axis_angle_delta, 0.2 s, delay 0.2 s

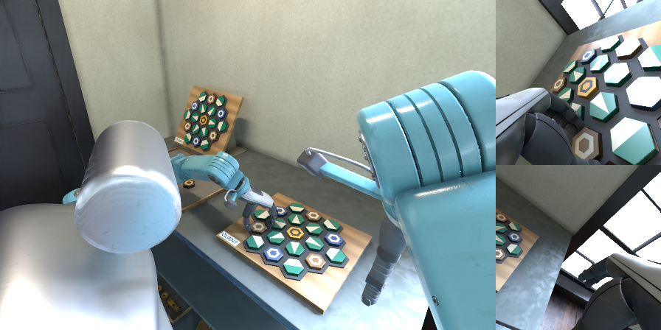R 481 -297 296, 0 0 -100, 100 0 0, 96, tips 15 -12 123, 21 106 124, 4 106 125. L 576 97 38, 0 0 -100, -96 27 0, 46, tips 15 -16 124, 21 -77 125, 4 -78 126. Base. Camera 199 -374 550, 51 73 -46, 83 -56 3

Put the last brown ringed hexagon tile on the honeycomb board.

right position: 0.0 0.0 0.0
left position: 0.0 0.0 3.0; rotation: -0.17 0.79 -0.58 0.1; thumb: 0.0 0.0 0.0; index: 0.0 -0.1 0.0; middle: 0.0 0.0 0.0
base: 0.0 0.0 0.0
